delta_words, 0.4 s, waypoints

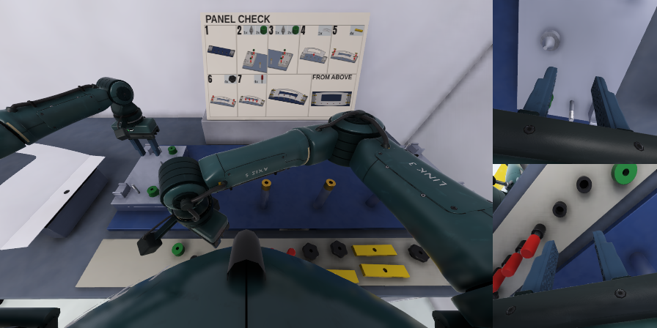R -92 401 150, 1 100 1, -86 0 52, 42. L -338 382 432, 0 100 0, -100 0 0, 42. Base. Head 0 46. Camera 493, 0 72 70, 100 0 0

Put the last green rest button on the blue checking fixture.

L right 0 B499552499
